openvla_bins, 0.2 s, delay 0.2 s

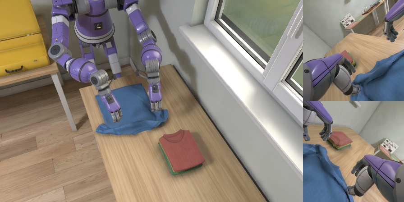R -189 72 1326, -3 64 77, 57 64 -51, 40, tips 15 19 124, 21 74 125, 4 74 125, -13 74 121. L 6 27 1371, -3 64 77, -21 -76 62, 40, tips 15 -19 124, 21 -75 125, 4 -74 125, -13 -75 121. Base. Camera 2013, 3 -63 -77

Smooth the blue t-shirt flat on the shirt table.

128 128 128 128 128 128 108 128 128 128 128 128 128 128 128 128 128 128 128 128 128 128 128 128 128 107 128 128 128 128 128 128 128 128 128 128 128 128 153 128 128
